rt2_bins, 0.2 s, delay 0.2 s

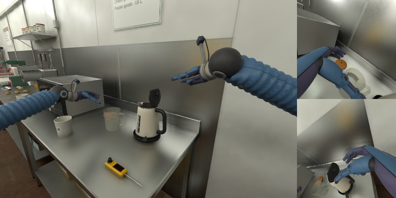R 716 -236 404, 71 60 -36, 60 -79 -14, 60, tips 15 4 143, 24 79 142, 6 79 142, -9 32 70. L 1019 181 228, 23 -87 -44, -97 -26 1, 116, tips 15 36 134, 23 -120 137, 6 -120 137, -10 -120 132. Camera 126 -14 495, 95 -14 -29, -14 -99 1

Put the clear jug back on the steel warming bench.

1 128 128 128 128 128 128 123 128 128 128 128 128 128 128 128 128 128 128 128 128 128 128 128 128 128 0 128 128 128 128 128 128 128 128 128 128 128 128
